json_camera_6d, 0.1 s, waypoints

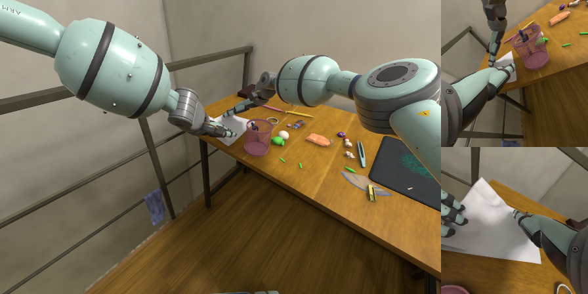R 84 -78 712, -2 86 51, -61 -42 67, 29, tips 55 104 74, 27 143 97, 4 153 102, -18 145 97. L -19 17 550, 0 78 63, -41 57 -71, 30, tips 55 -104 74, 27 -144 97, 5 -153 102, -18 -145 97. Camera 1124, 0 -78 -62
{"right": {"position": [0.084, -0.078, 0.712], "rotation": [-0.794, 0.297, -0.531, -0.608, -0.419, 0.674], "gripper": 0.029, "thumb": [0.055, 0.104, 0.074], "index": [0.027, 0.143, 0.097], "middle": [0.004, 0.153, 0.102], "ring": [-0.018, 0.145, 0.097]}, "left": {"position": [-0.019, 0.017, 0.550], "rotation": [0.910, 0.259, -0.323, -0.414, 0.571, -0.709], "gripper": 0.030, "thumb": [0.055, -0.104, 0.074], "index": [0.027, -0.144, 0.097], "middle": [0.005, -0.153, 0.102], "ring": [-0.018, -0.145, 0.097]}}

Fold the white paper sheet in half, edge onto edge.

{"right": {"position": [0.086, -0.065, 0.715], "rotation": [-0.791, 0.290, -0.538, -0.612, -0.359, 0.705], "gripper": 0.014, "thumb": [0.056, 0.104, 0.074], "index": [0.027, 0.143, 0.097], "middle": [0.001, 0.137, 0.116], "ring": [-0.018, 0.145, 0.097]}, "left": {"position": [-0.022, 0.038, 0.562], "rotation": [0.910, 0.258, -0.324, -0.414, 0.569, -0.711], "gripper": 0.030, "thumb": [0.055, -0.104, 0.075], "index": [0.027, -0.144, 0.097], "middle": [0.005, -0.153, 0.102], "ring": [-0.018, -0.145, 0.097]}}
